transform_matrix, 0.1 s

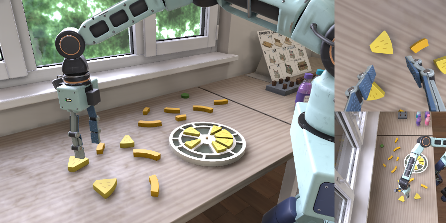R 615 -12 77, -1 0 -100, 6 -100 0, 70. Base. Camera 192 501 466, 31 -85 -42, -94 -34 0
matrix: 0.998 0.055 -0.011 0.615 0.055 -0.998 0.004 -0.012 -0.011 -0.005 -1.000 0.077; gripper: 0.070
base: 0.000 0.000 0.000

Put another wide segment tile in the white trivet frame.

matrix: 0.995 0.104 0.000 0.646 0.104 -0.995 -0.002 -0.002 0.000 0.002 -1.000 0.067
